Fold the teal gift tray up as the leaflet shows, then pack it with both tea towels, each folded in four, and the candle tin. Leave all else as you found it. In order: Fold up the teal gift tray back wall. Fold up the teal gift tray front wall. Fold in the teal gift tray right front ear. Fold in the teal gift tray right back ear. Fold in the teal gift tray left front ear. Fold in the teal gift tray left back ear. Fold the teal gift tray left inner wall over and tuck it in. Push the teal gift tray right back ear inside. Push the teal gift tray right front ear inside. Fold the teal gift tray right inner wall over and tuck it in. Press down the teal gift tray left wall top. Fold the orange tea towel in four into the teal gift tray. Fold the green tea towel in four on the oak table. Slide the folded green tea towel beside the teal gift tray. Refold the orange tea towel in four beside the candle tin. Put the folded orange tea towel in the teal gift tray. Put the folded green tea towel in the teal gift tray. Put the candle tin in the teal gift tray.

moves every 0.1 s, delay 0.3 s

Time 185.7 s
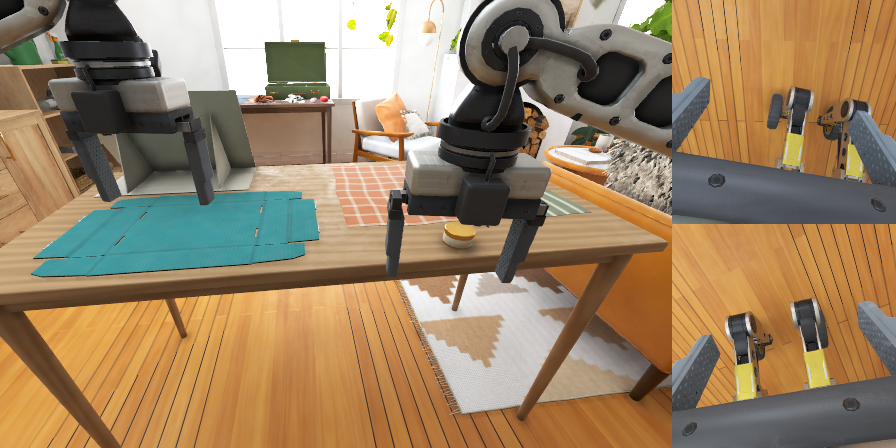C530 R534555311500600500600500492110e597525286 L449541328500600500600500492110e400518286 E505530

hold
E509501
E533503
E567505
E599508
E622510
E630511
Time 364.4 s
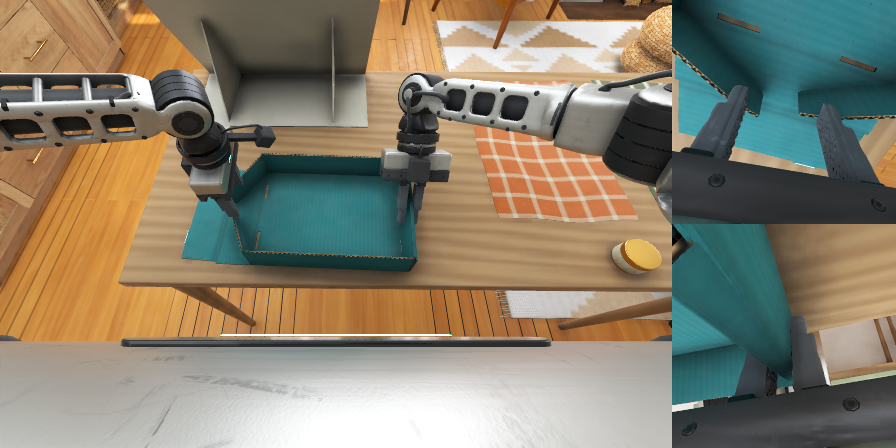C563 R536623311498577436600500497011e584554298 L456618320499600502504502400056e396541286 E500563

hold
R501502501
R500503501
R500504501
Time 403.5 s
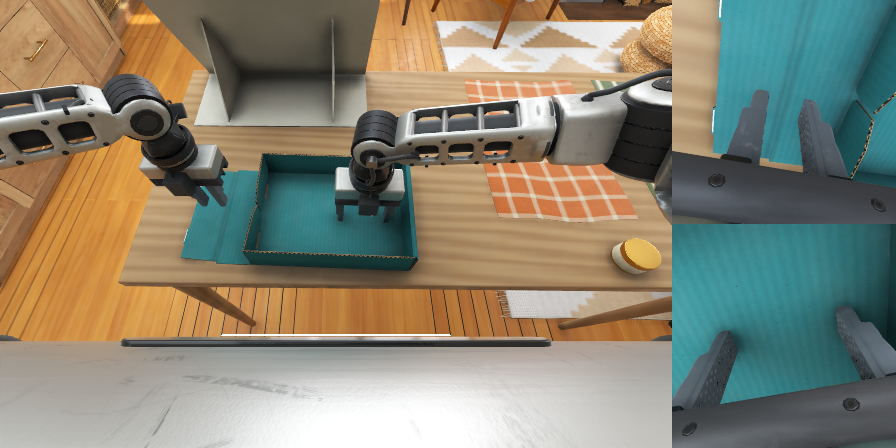C563 R516631317500600500600500497079e582553300 L445619319506600500600494496025e388545276 E500563

L500501502500500500497
hold
L500502502500500500497
hold
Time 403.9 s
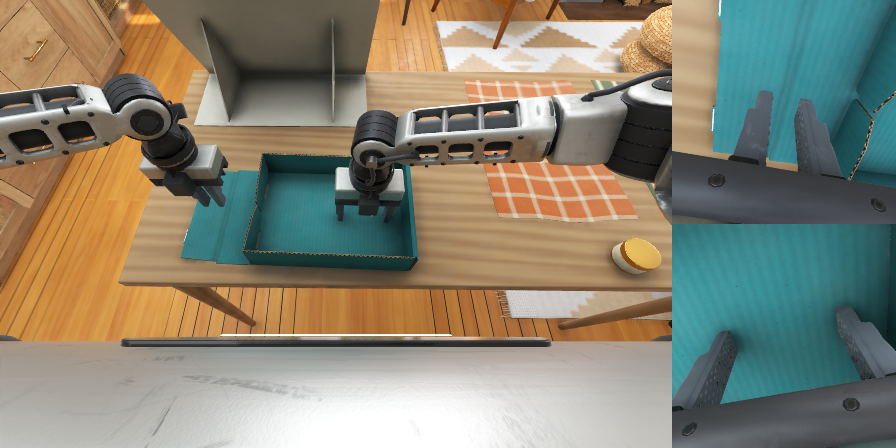C563 R516631317500600500600500497079e582553300 L445619319506600499600494496019e388545276 E500563

L500501501499500500497
hold
L500501502500500500497
hold
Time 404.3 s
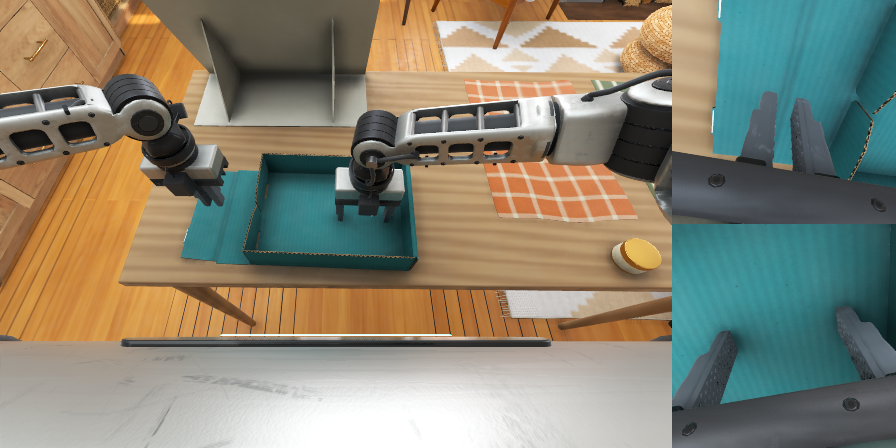C563 R516631317500600500600500497079e582553300 L445619320506600500600494496013e388545276 E500563

L499501501500500500506
L498502501
L497504502500500499521
L496505502
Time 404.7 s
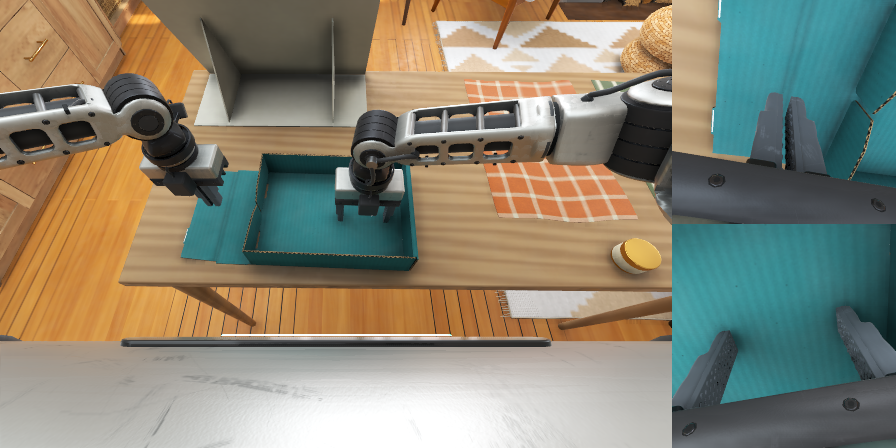C563 R516631317500600500600500497079e582553300 L445619320506600499600494496005e388545276 E500563

L495506502500500499520
L494507502
L494507502499500499521
L494507502
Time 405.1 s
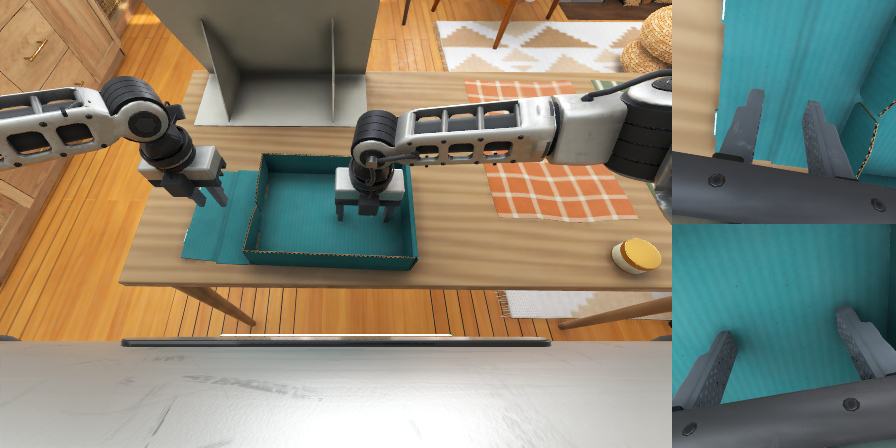C563 R516631317500600500600500497079e582553300 L444620320507600500600493496032e388545276 E500563

L494507502500500499507
L495509502
L497511502
L499512501
